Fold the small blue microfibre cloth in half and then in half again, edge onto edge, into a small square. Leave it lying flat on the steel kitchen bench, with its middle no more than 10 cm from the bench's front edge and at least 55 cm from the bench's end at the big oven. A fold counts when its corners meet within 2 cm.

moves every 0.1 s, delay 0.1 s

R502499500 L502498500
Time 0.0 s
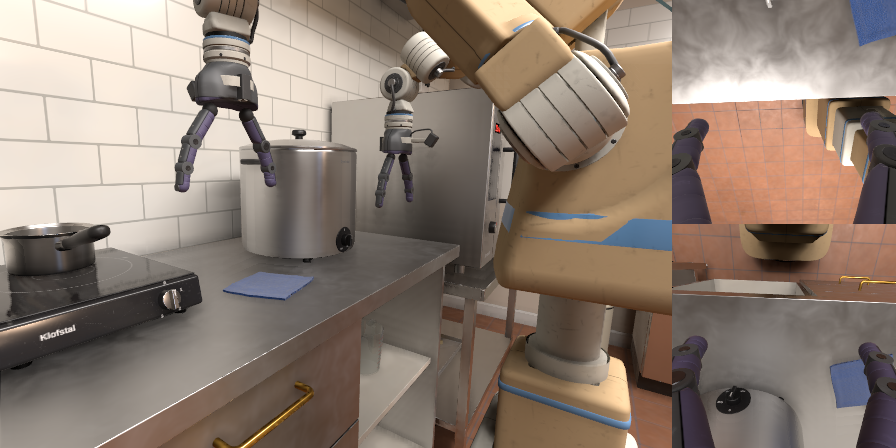C509 R535515452500600500442500418126t500426646i500574647e586437475 L466503378500600500558500582126t500575646i500426647e524428379

R502497500 L502497500
R502493500e497499501 L502493500e496499502
R502488500e495496502 L502488500e494495504
R502484501e495491502 L502483500e494490504
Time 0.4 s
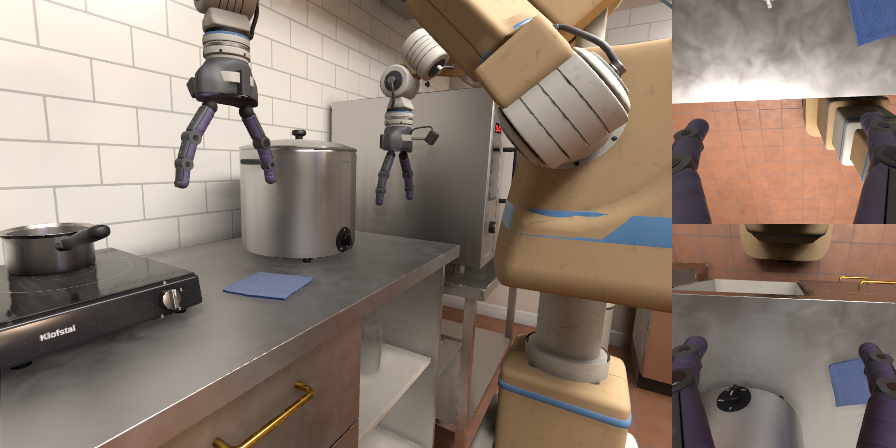C509 R535513452500600500442500418126t500426646i500574647e586437476 L466501378500600500558500582126t500575646i500426647e524428380

R502479500e496486500 L502478500e494486502
R502474500e497483498 L502474500e494483500
R502472500e497482497 L502472500e495482498
R502474500e498482497 L502474500e495483498
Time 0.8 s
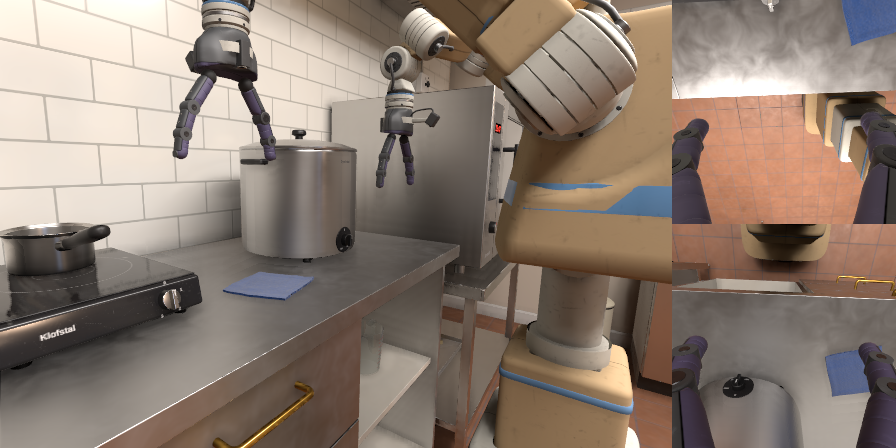C509 R535504452500600500442500418126t500426646i500574647e585431476 L466491378500600500558500582126t500575646i500426647e522421381

R502478500e497483499 L502478500e495484500
R502479500e497484499 L502478500e495483500
R502477501e497482499 L502476500e496481499
R503477500e498481499 L502476500e497480499
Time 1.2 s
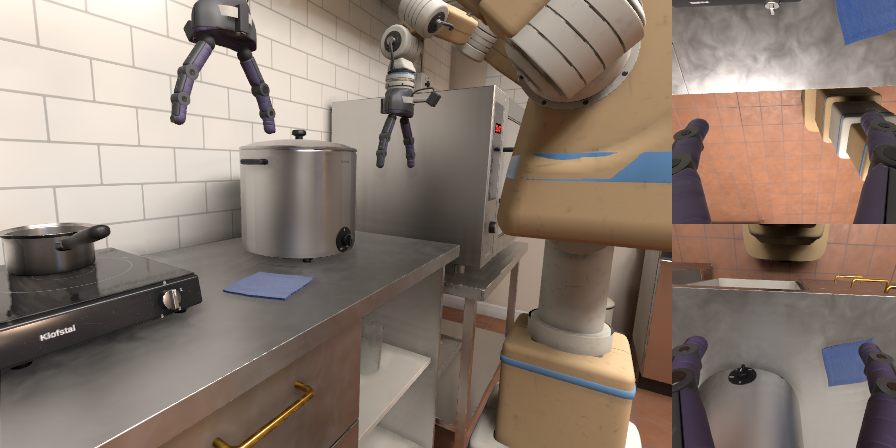C509 R535494452500600500442500418126t500426646i500574647e584423476 L466481378500600500558500582126t500575646i500426647e521413381

R503477500e498481499 L502477500e497480499
R502477501e499480498 L502477500e497480499
R502478500e499480498 L502477500e497480499
R502479500e499480499 L503478500e498480499
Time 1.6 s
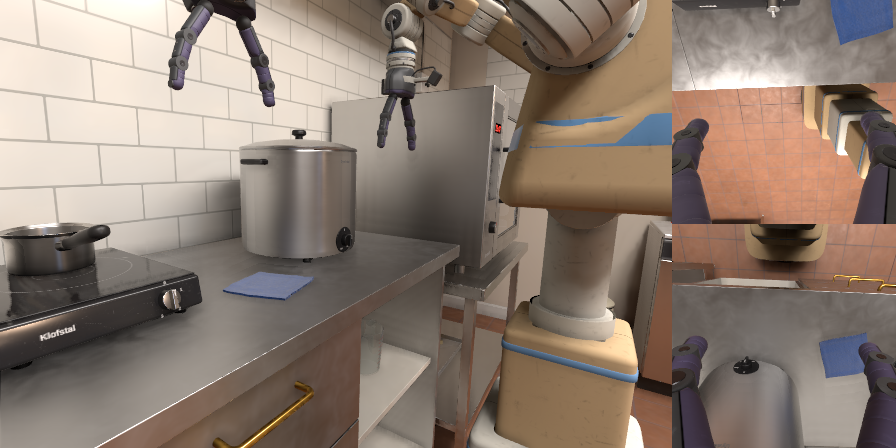C509 R535484452500600500442500418126t500426646i500574647e584413476 L466472378500600500558500582126t500575646i500426647e521404381

R502476500e499479498 L502476500e498479498
R502476500e499479498 L502476500e498479498
R502477500e499479499 L502476500e498479498
R503478500e499480499 L503478500e497480499
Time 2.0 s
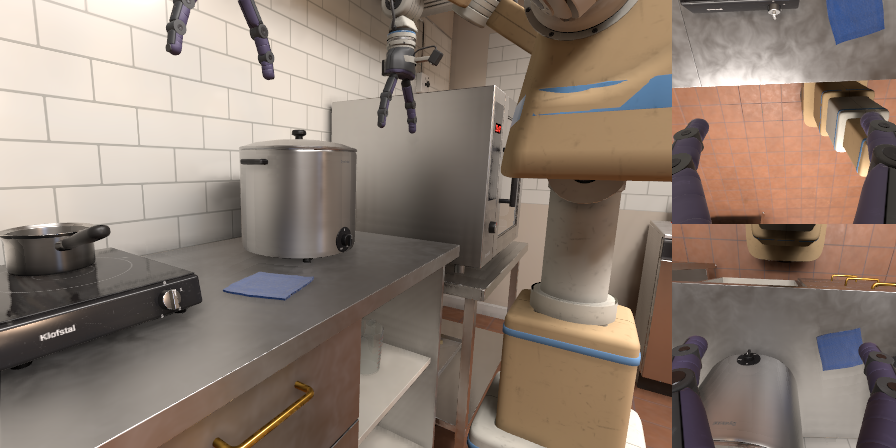C509 R535475452500600500442500418126t500426646i500574647e584404476 L466462378500600500558500582126t500575646i500426647e521394381

R503477501e500479499 L503477501e497480499
R502478501e499480499 L502478500e497480499
R502482500e498482500 L502481500e497482501
R502486500e498485501 L502486500e497485502
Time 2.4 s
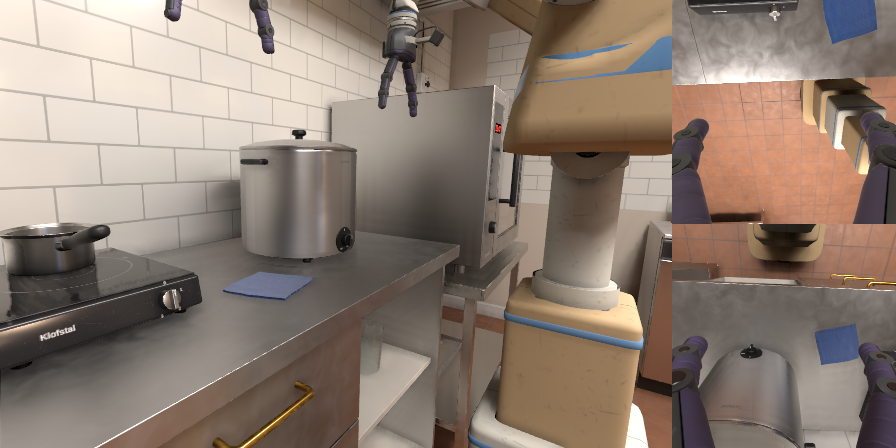C509 R535466452500600500442500418126t500426646i500574647e584395476 L466453378500600500558500582126t500575646i500426647e521385381

R503491500e498492501 L502491500e498491501
Re499498499
L503498500
hold
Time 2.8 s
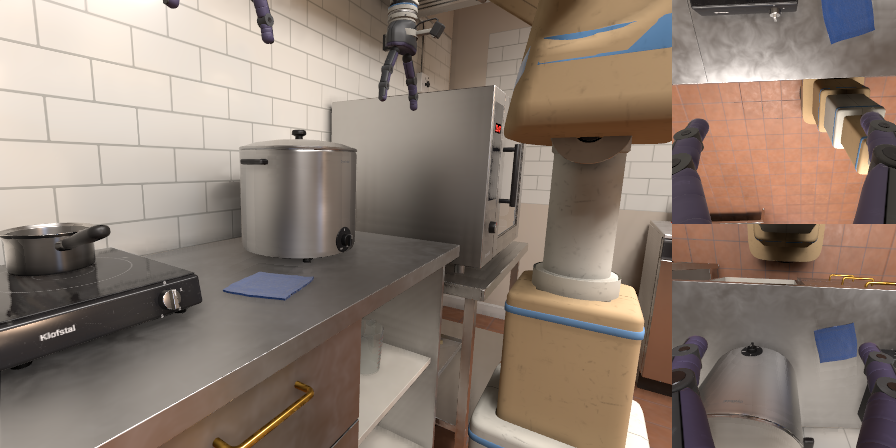C509 R535463452500600500442500418126t500426646i500574647e583390477 L466451378500600500558500582126t500575646i500426647e521380382

hold
R502499501
R502499501 L502499501
L500501502501499501500
L497505505501497501500
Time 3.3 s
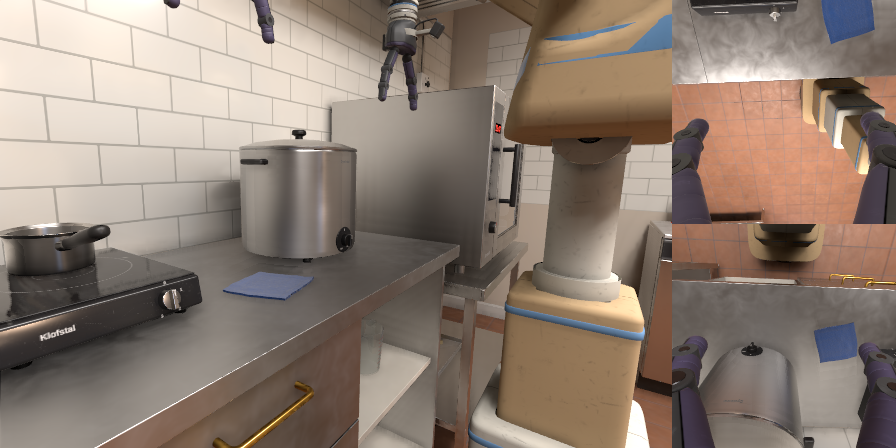C509 R535463452500600500442500418126t500426646i500574647e583390477 L466451378500600500558500582126t500575646i500426647e521381382

L494510508502495502500e491510503
L491515511503492502500e489514506
L488518513504491503500e488517507
L486522516506489504500e487520509
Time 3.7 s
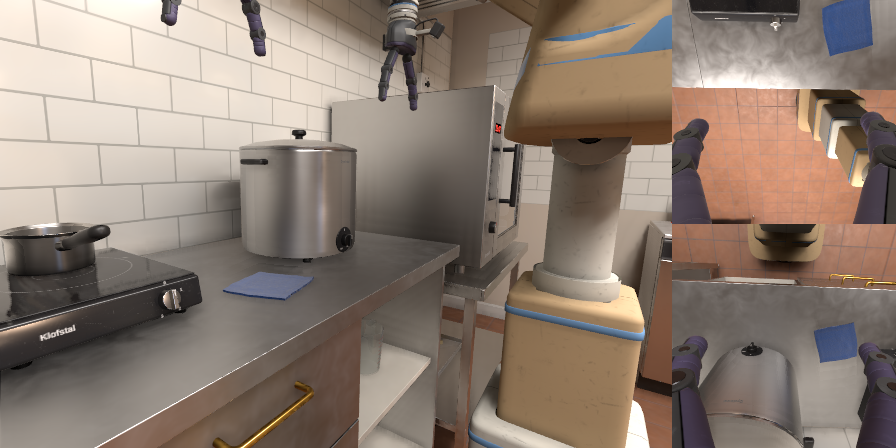C509 R535463452500600500442500418126t500426646i500574647e583390476 L463455381498600503551498586126t500575646i500426647e519384384

L484527518507488504500e486523509
L483531520507487504500e485527510
L482535521508486503500e485531509
L482539523510485503500e485535509
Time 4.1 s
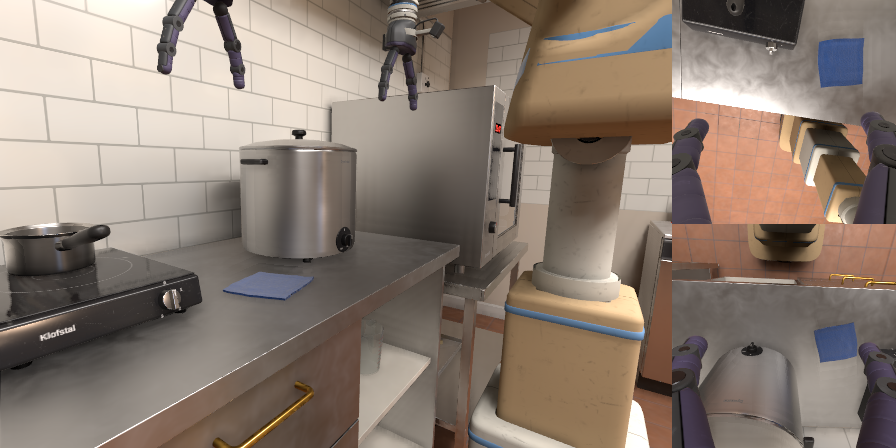C509 R535463452500600500442500418126t500426646i500574647e583390477 L455468389493599511536493593126t500575646i500426647e513393388

L483544525512484503500e486540510
L486547526514483502500e489543510
L490549528516484501500e490545508
L494549530517485500500e491548506
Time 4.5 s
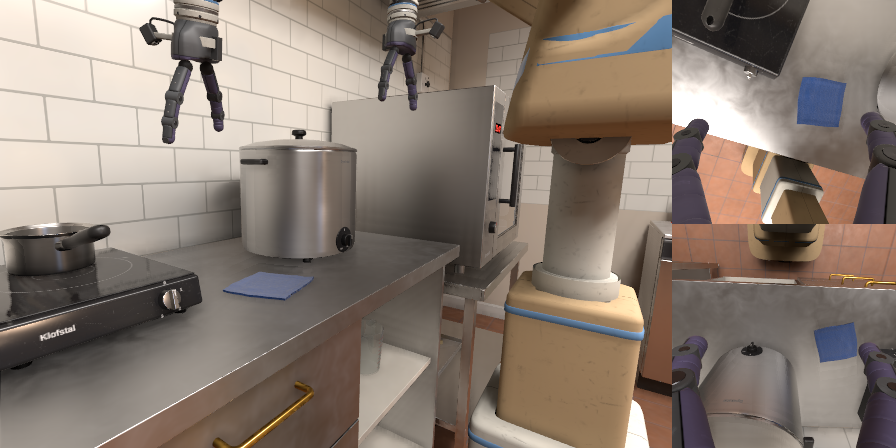C509 R535463452500600500442500418126t500426646i500574647e583390476 L447487400486596524513478597126t500575646i500426647e508410392

L499549532519485498500e495550505
Re499502499 L505546533522486496500e497550502
L510542534525487494500e500549500
L516538533527488492500e502549497
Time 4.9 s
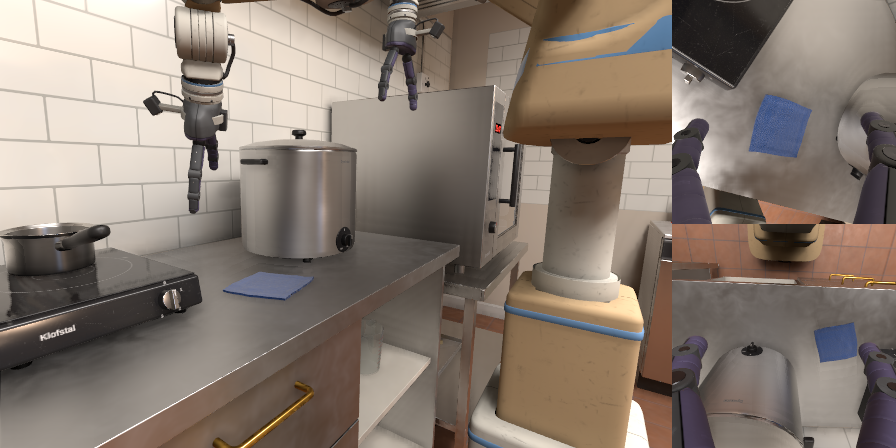C509 R535463452500600500442500418126t500426646i500574647e583390477 L445508415483587546491452587126t500575646i500426647e506430395

L519533529528489490500e504549494
L520528519526490490500e507549491
L518524501522492492500e510549489
L511522479514496498500e512549485
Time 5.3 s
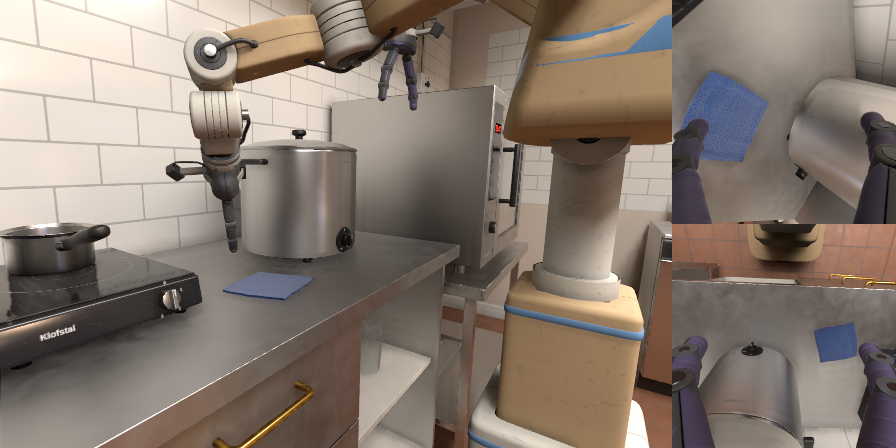C509 R535463452500600500442500418126t500426646i500574647e583390476 L451523427484567573469427561126t500574646i500426647e508450393

L501515462501502506500e511541484
L493504458491508514500e510530487
L489495463485512519500e510524490
L489487474483517522500e509518492
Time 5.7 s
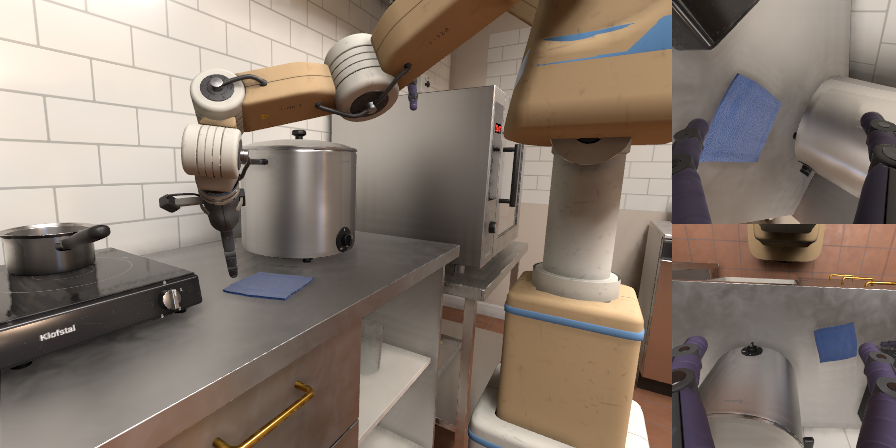C509 R535463452500600500442500418126t500426646i500574647e583390476 L452530414482563576475422558126t500574646i500426647e513468387

L490482484481522525500e508515493
L491478492480526527500
L494476501480530529500
L497475509480533529500
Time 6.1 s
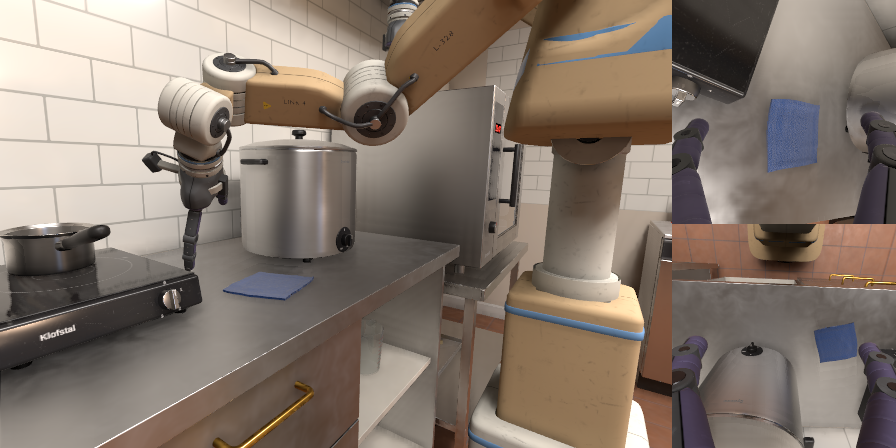C509 R535463452500600500442500418126t500426646i500574647e583390477 L447524406480576562522442578126t500574646i500426647e517476384

L502476516480535528500
L508478521480536527500
L513482524482536524500e506506498
L516486525482535521500e504504498
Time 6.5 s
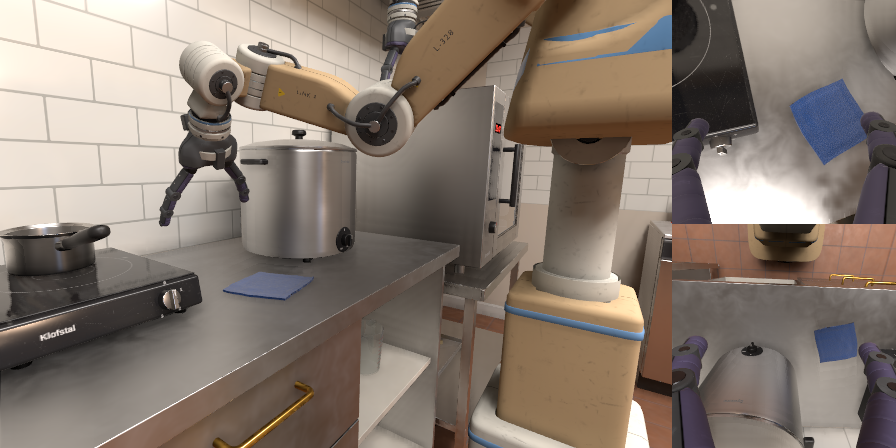C509 R535463452500600500442500418126t500426646i500574647e583390476 L446515412476584549576486563126t500574646i500426647e520481381

L517491523482532519500e503504497
L517495520482528516500
L515499515483524514500
L512502509484520513500
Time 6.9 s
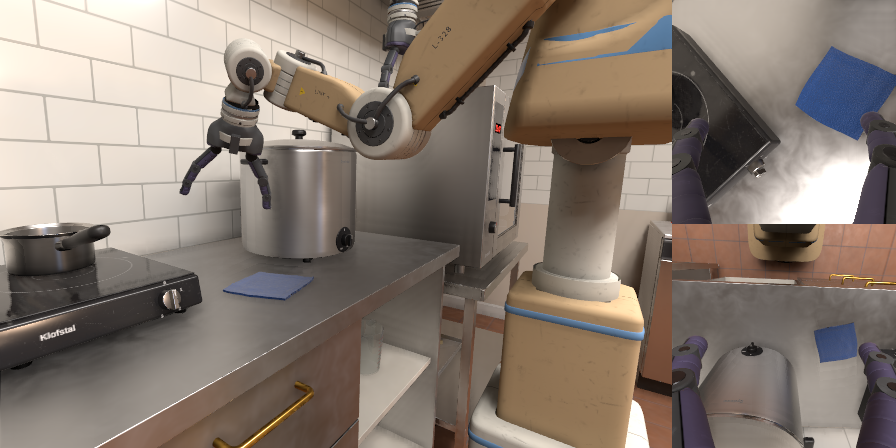C509 R535463452500600500442500418126t500426646i500574647e583390476 L453512423471589535596525514126t500574646i500426647e522485377

L509504505484517511500
L507506502484514510500
L505507499486511509500
L505508497488509508500
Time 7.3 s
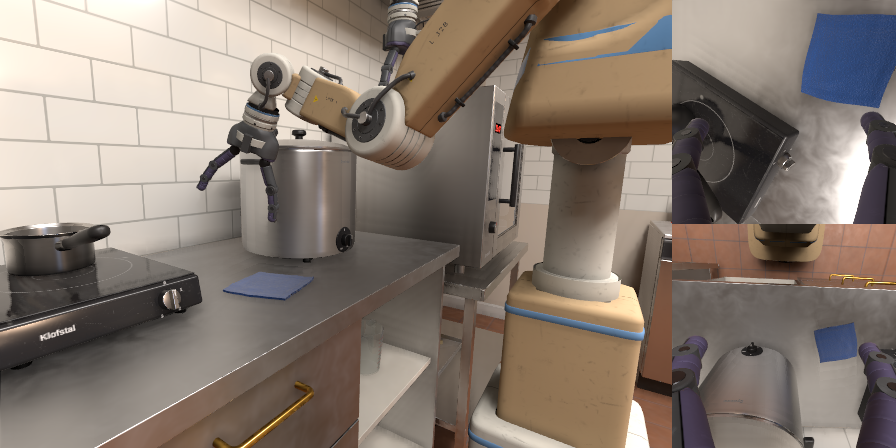C509 R535463452500600500442500418126t500426646i500574647e583390476 L456515424464591523591539486126t500574646i500426647e521486374

L504507496489508507500
L504506496490507506500
L504505497492506504500
L503505497494504503500
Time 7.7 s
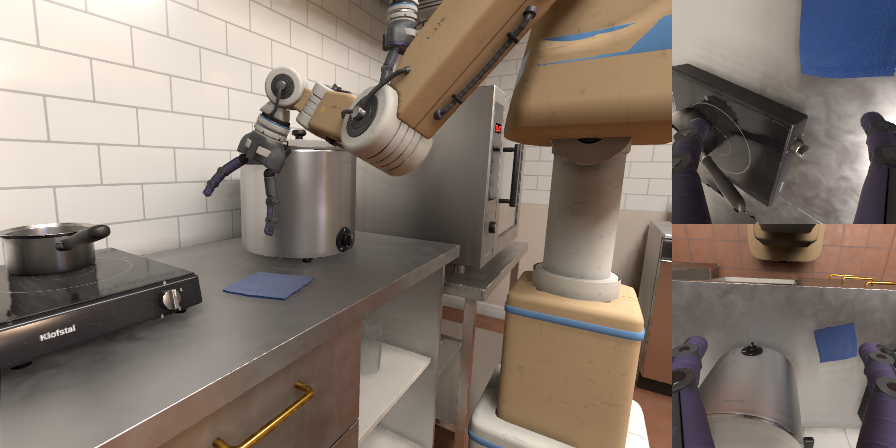C509 R535463452500600500442500418126t500426646i500574647e583390476 L457519422457589512583545468126t500574646i500426647e519487369

L503503498495503503500
L503501499497502502500
L502499499
hold
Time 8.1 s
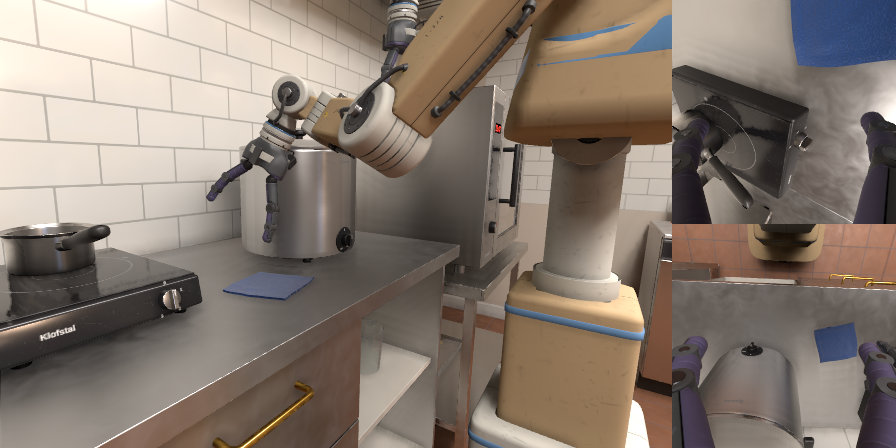C509 R535463452500600500442500418126t500426646i500574647e583390476 L457521421454588507580545460126t500574646i500426647e518487367

hold
hold
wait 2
L504497500
L504496500
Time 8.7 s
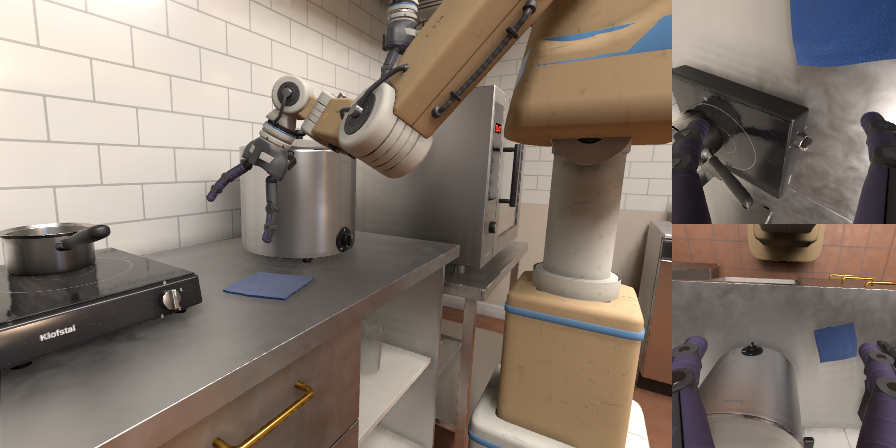C509 R535463452500600500442500418126t500426646i500574647e583390476 L457521421454588507580545460126t500574646i500426647e519487367

hold
hold
L503501504500500499500t500498500i500502500
L505505507500500497500t500488500i500512500
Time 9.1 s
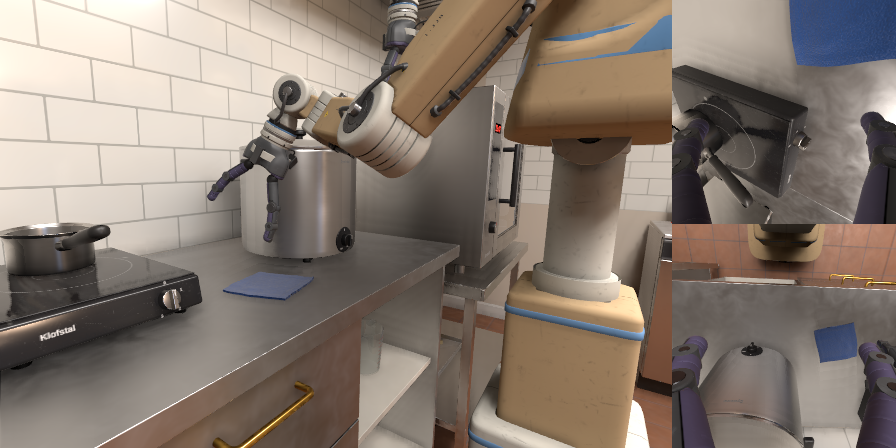C509 R535463452500600500442500418126t500426646i500574647e583390476 L458521421454588507580545460126t500574646i500426647e518487367

L506509509501500497500t500488500i500512500
L507510510501500497500t500490500i500511500
L508512511500500497500t500493500i500511500
L508513511500500497500t500495500i500511500
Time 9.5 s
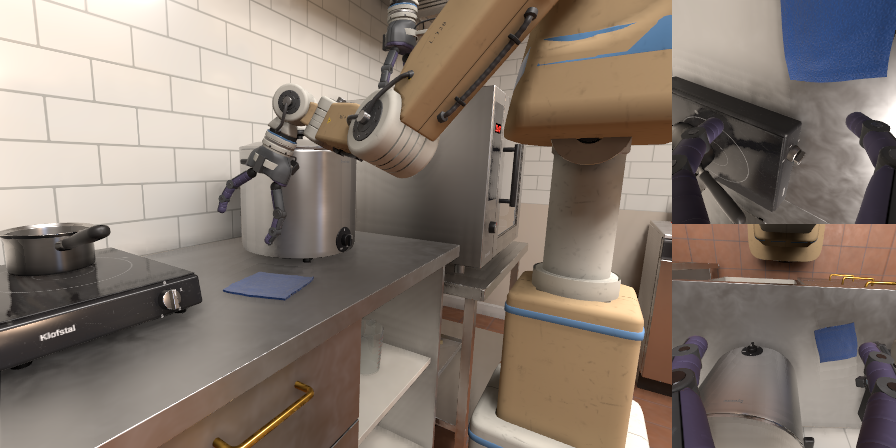C509 R535463452500600500442500418126t500426646i500574647e583390476 L460526425459591508582541460104t500561646i500440647e521487371

L507515511501500497500t500495500i500511500
L507517511501500497500t500494500i500511500
L507518510501500497500t500493500i500511500
L507518510501500497500t500492500i500511500
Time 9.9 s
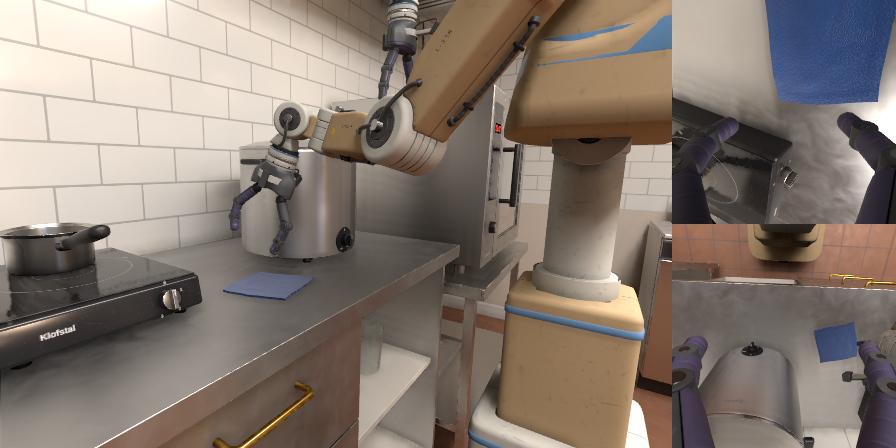C509 R535463452500600500442500418126t500426646i500574647e583390476 L462533430463593508584537461083t500553647i500454647e526487378

L506519509501500497500t500492500i500511500
L505519507501500497500t500492500i500512500
L505518505501500497500t500492500i500505500
L504517504501500497500t500492500i500506500
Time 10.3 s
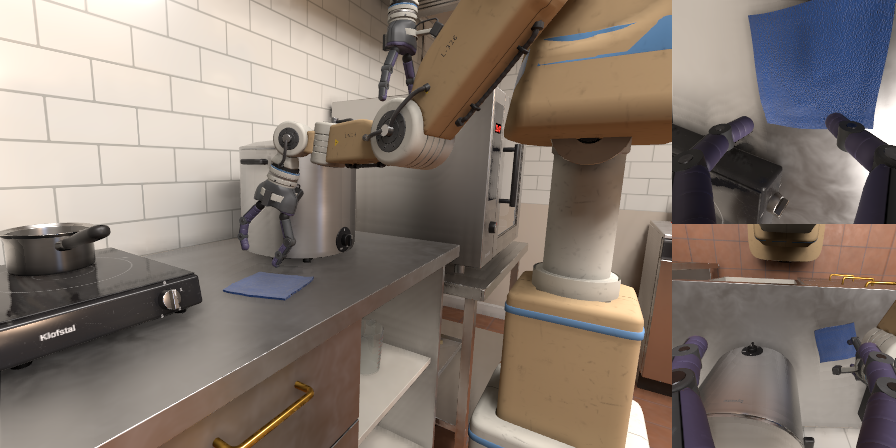C509 R535463452500600500442500418126t500426646i500574647e583390476 L464543434468594509586533461059t500543647i500467647e530487383

L503516503501501497500t500489500
L503515502501501497500t500498499i500504499
L502513500501500497500t500491498i500516496
L501510500t500497499i500504499
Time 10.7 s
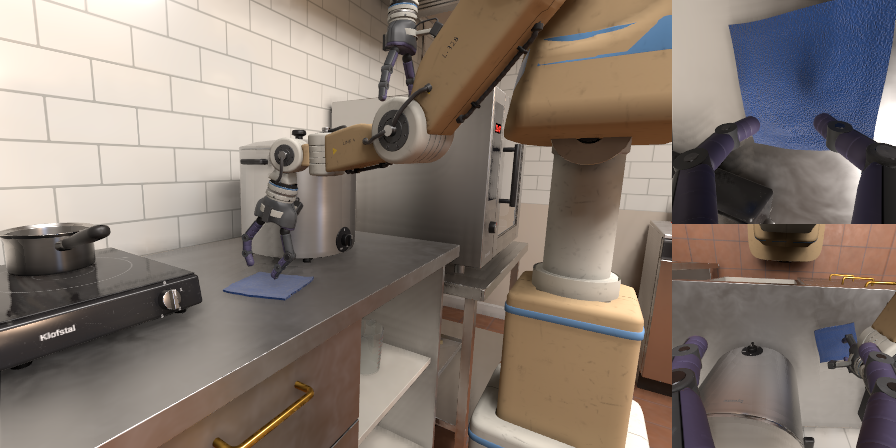C509 R535463452500600500442500418126t500426646i500574647e583390476 L465551435474596510588528461042t500533646i500475646e531484387

L501505500501500499500t500489498i500512497
Lt500499501i500493502
L502498499500500500500
Li500491502
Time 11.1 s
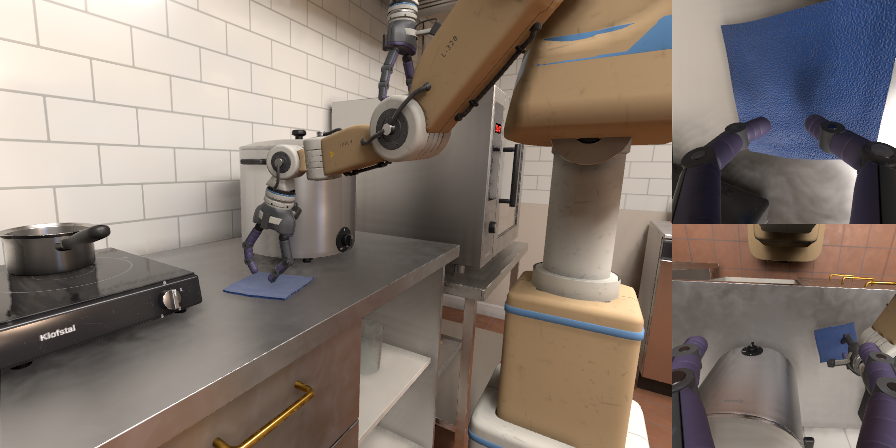C509 R535463452500600500442500418126t500426646i500574647e583390476 L465553436475596511588528461032t500527645i500478646e530484387

L502499499
L502503499
L502506498
L502505499
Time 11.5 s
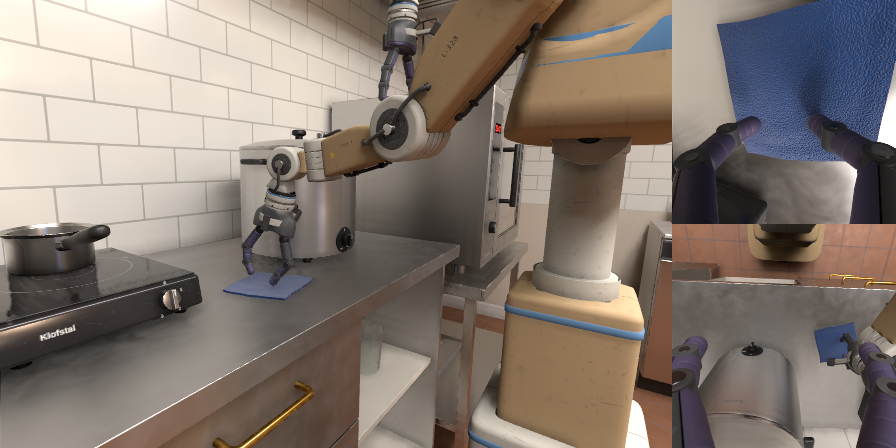C509 R535463452500600500442500418126t500426646i500574647e583390476 L465555435475596511588528461040t500529646i500472647e530484387

L501502499
L502501499
L502501498
L504500494500501500500
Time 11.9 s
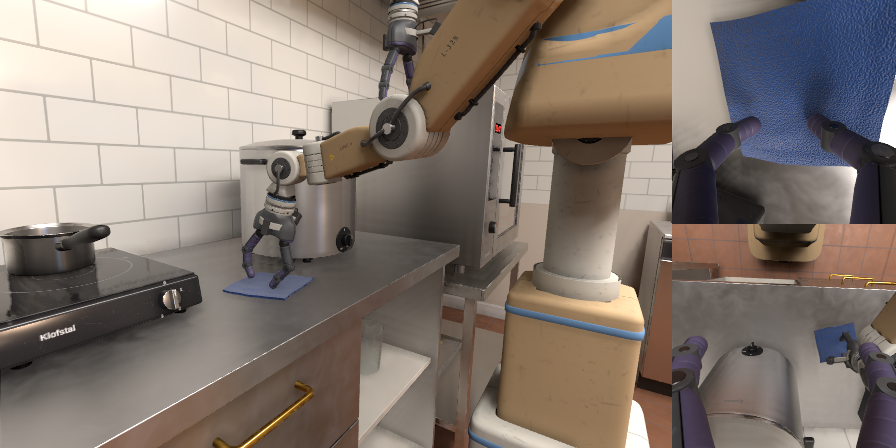C509 R535463452500600500442500418126t500426646i500574647e583390476 L465556435475596511588528461039t500528646i500472647e530484387

L505500489500502500500
L507500484500502500500
L509500480500502500500
L510500479t500503501
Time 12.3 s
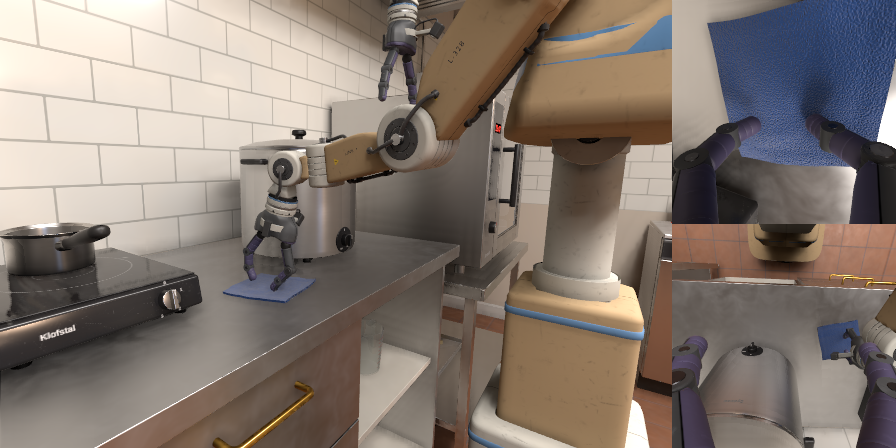C509 R535463452500600500442500418126t500426646i500574647e583390476 L467556431475596512587527459038t500527646i500472647e532487384

L510501478500502500500
L510501477500502500500t500504501
L511501476499502500500
L511501477499502500500t500505501
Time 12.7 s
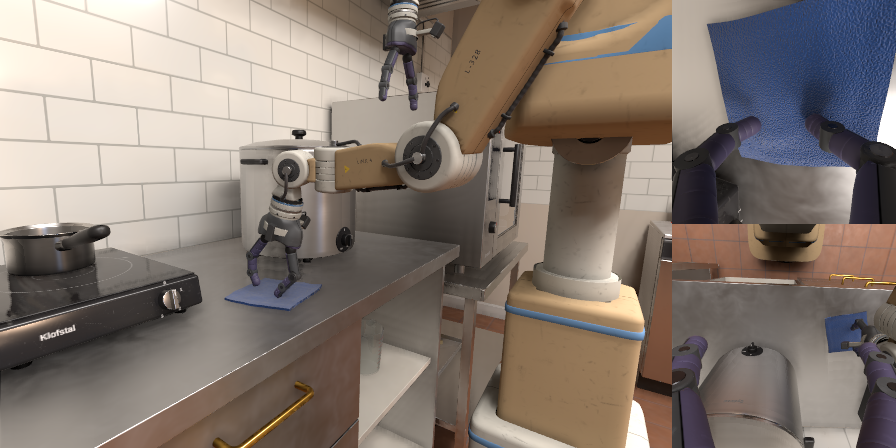C509 R535463452500600500442500418126t500426646i500574647e583390476 L470556422476596513586528457038t500526646i500472647e538494376

L510501477500502500500
L510501478500502500500t500506501
L509501480499502500500
L508501483499502500500t500506502
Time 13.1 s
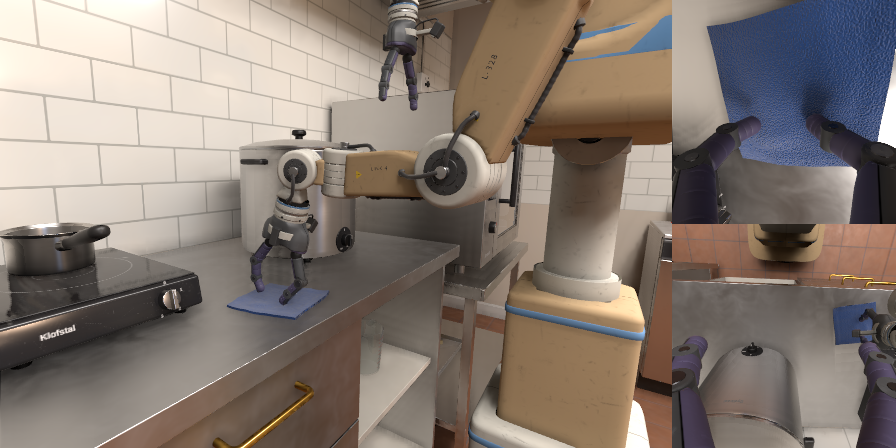C509 R535463452500600500442500418126t500426646i500574647e583390476 L474556413476596514585528454039t500527645i500472647e543498368

L507501486500502500500
L506501491t500506502
hold
L502502498
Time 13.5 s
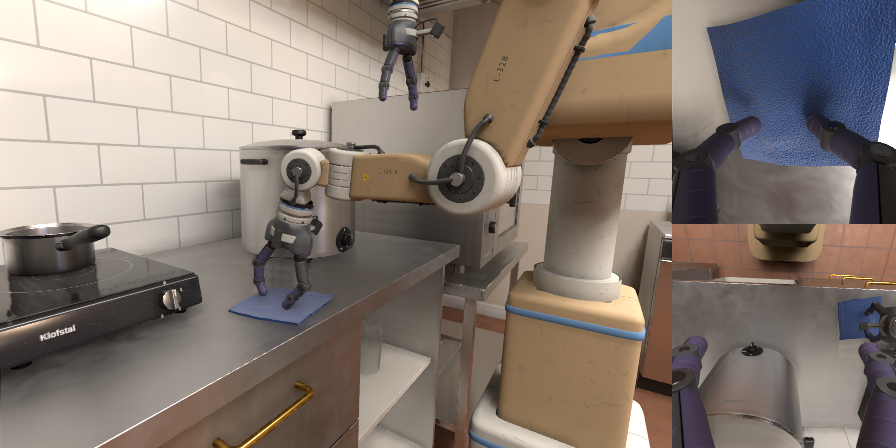C509 R535463452500600500442500418126t500426646i500574647e583390476 L476556409476596514584527453039t500527646i500472647e546500364

Lt500507501
L501498500
L499493501498500497500
L496489503496500494500
L489489508495499493500t500501500
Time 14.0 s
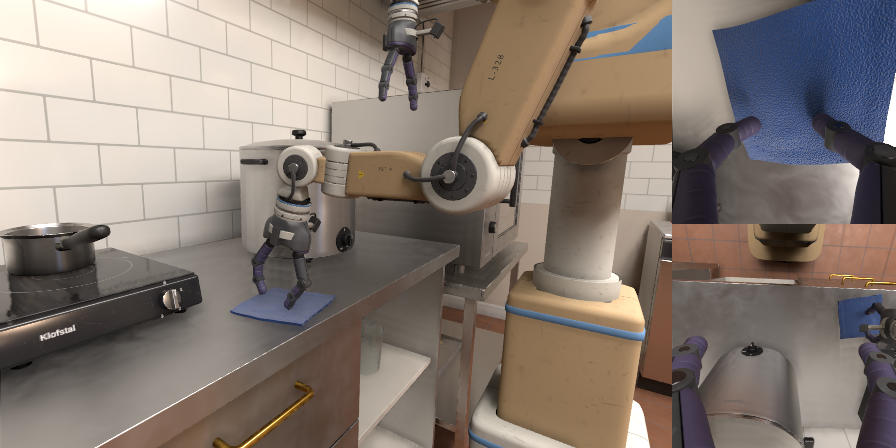C509 R535463452500600500442500418126t500426646i500574647e583391476 L475555409480597512584524452045t500533647i500472647e544500365

L484491513495499492500t500496500
L481497515495499492500t500495499
L483504515496499493500
L488508511496499493500
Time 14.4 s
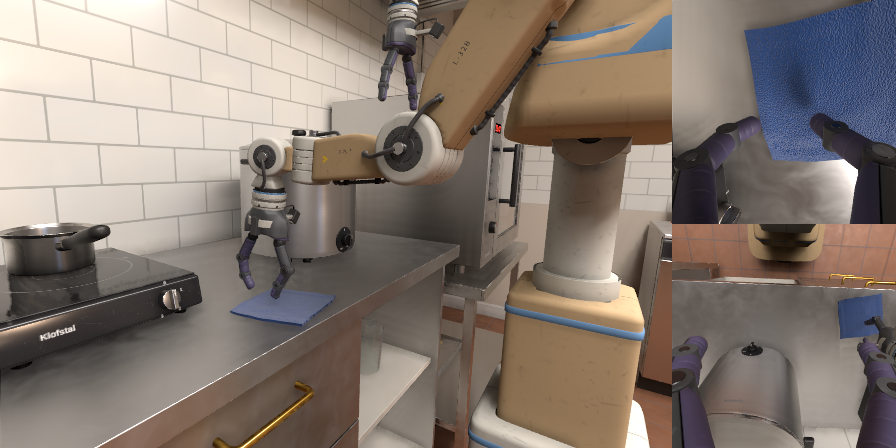C509 R535463452500600500442500418126t500426646i500574647e583390476 L468553414491600504587510452041t500530646i500472647e531492373

L493510507496500493500t500499500
L498506503498500495500
hold
hold
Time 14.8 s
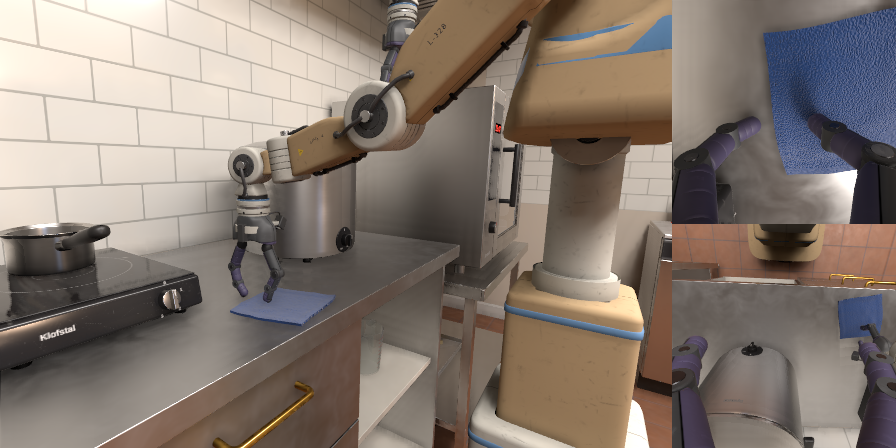C509 R535463452500600500442500418126t500426646i500574647e583390476 L465557417500600500588500452040t500529646i500472647e521481382

L503498499
hold
hold
hold
L504498500
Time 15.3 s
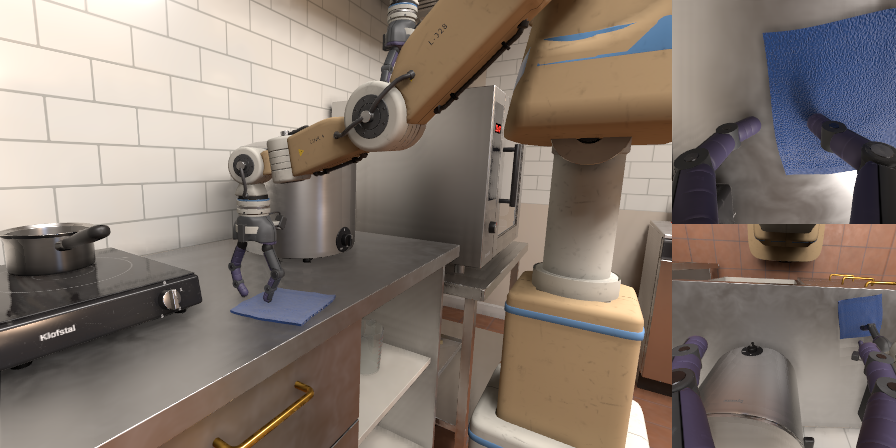C509 R535463452500600500442500418126t500426646i500574647e583390476 L465557417500600500588500452040t500528646i500472647e521481382

L505499500
L504501499
L502503499
L502505499
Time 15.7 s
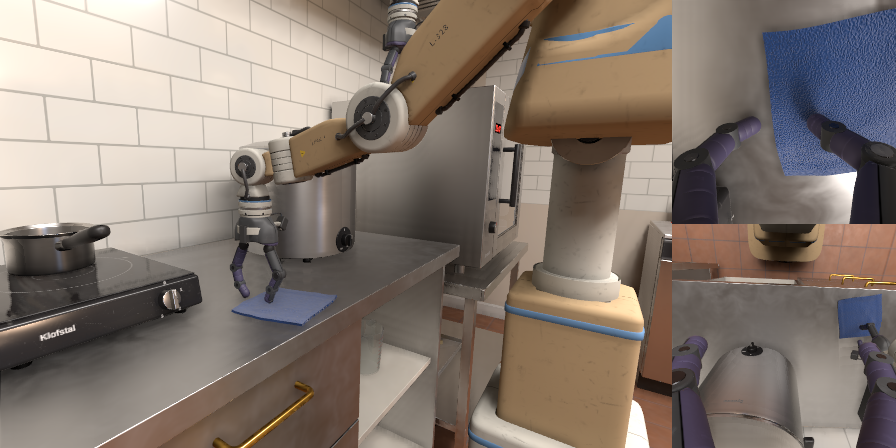C509 R535463452500600500442500418126t500426646i500574647e583390476 L466558417500600500588500452039t500528646i500472647e521481382

L502497499
hold
hold
hold
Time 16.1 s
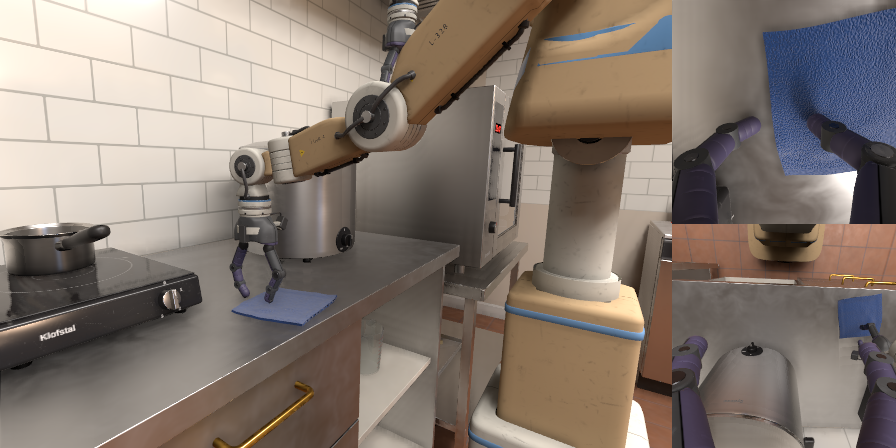C509 R535463452500600500442500418126t500426646i500574647e583390476 L466558417500600500588500452040t500528646i500472647e521481382

hold
hold
L502499499t500501500
L502500499
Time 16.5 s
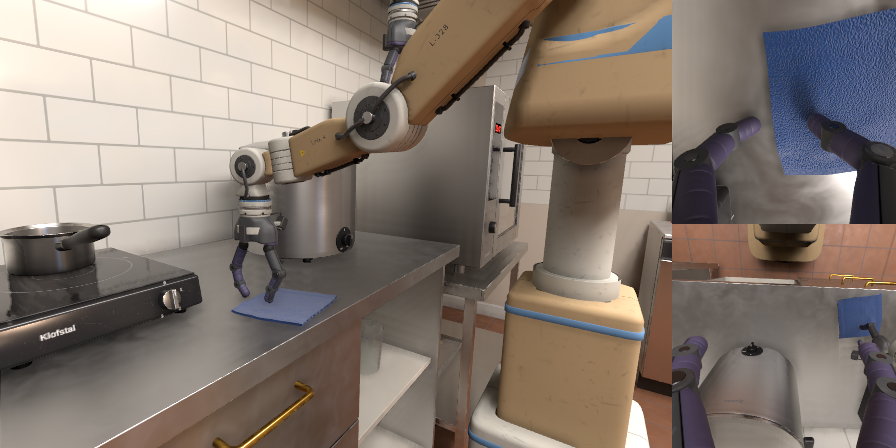C509 R535463452500600500442500418126t500426646i500574647e583390476 L466558417500600500588500452040t500528646i500472647e521481382

L502501499t500498500i500504499
L503501499t500493498i500511497
Lt500497500i500505499
Lt500492498i500511497
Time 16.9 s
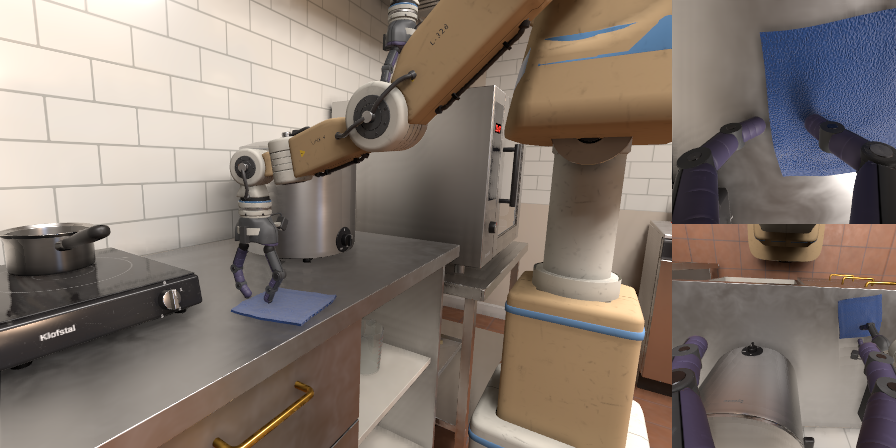C509 R535463452500600500442500418126t500426646i500574647e583390476 L466558417500600500588500452029t500524645i500478645e521481382

L502500499t500502501i500499501
Lt500494499i500509498
L503501499t500487496i500518493
Li500520492
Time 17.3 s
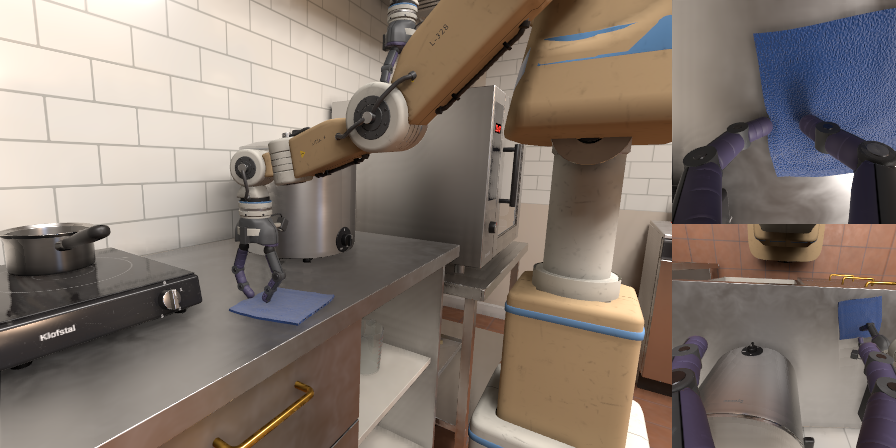C509 R535463452500600500442500418126t500426646i500574647e583390476 L466558417500600500588500452018t500519644i500485644e521481382

Lt500493499i500510497
Lt500499501i500502501
L502500499t500501502i500499502
L502501499t500501502i500498502
Lt500502502i500497502
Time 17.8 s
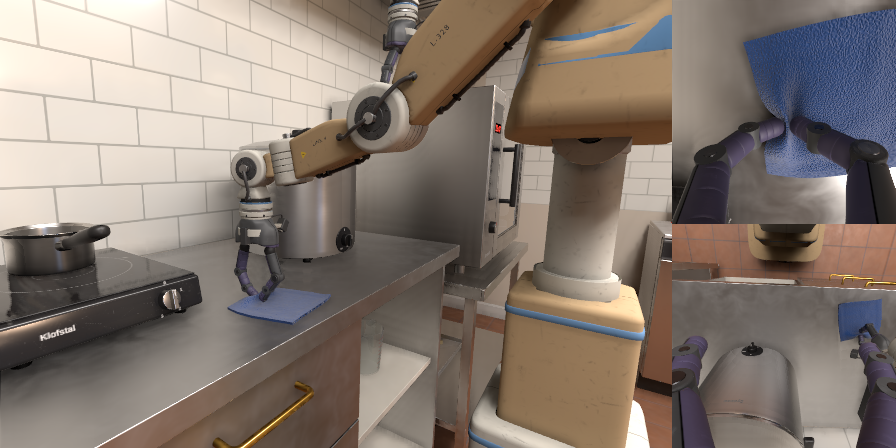C509 R535463452500600500442500418126t500426646i500574647e583390476 L466559417500600500588500452005t500513643i500492643e521481382

Lt500503502i500497502
Lt500503502i500497502
Lt500504502i500495501
L503501498t500506503i500493502
Li500493501
